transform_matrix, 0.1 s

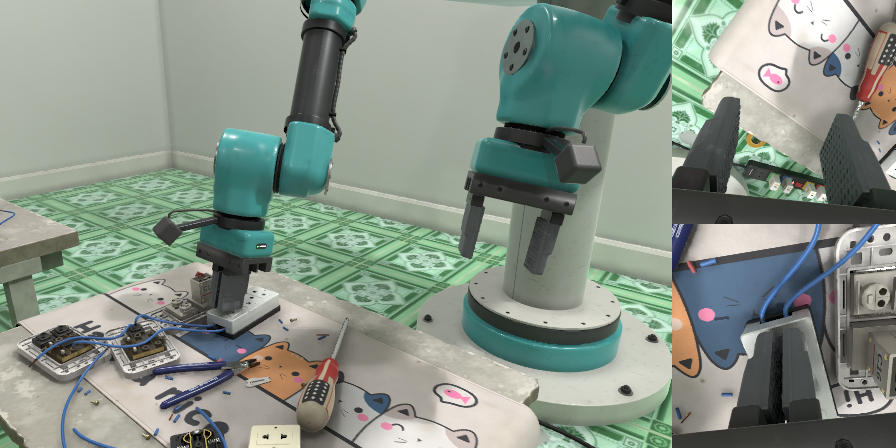R 733 -101 327, 24 3 -97, 15 -99 0, 4. L 619 233 468, 26 -2 -97, 60 -78 17, 56. Camera 1073 484 660, -64 -70 -32, -74 67 1
right matrix: 0.960 0.146 0.240 0.733 0.142 -0.989 0.033 -0.101 0.242 0.002 -0.970 0.327; gripper: 0.004
left matrix: 0.755 0.603 0.257 0.619 0.628 -0.778 -0.018 0.233 0.189 0.174 -0.966 0.468; gripper: 0.056

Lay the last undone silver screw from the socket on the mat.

right matrix: 0.959 0.146 0.242 0.733 0.142 -0.989 0.033 -0.100 0.244 0.002 -0.970 0.327; gripper: 0.006
